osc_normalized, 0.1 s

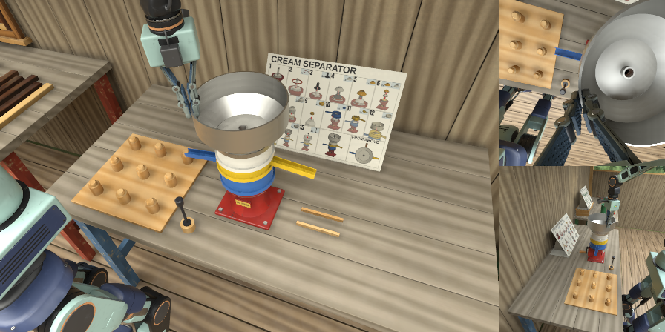R 369 -276 364, 1 -4 -100, 49 -87 4, 4. Base. Camera -126 -649 815, 61 30 -73, 38 -92 -7

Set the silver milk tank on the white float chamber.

[0.000, 0.000, -0.003, 0.007, 0.004, 0.000, 0.71, 0.000, 0.000, 0.000]
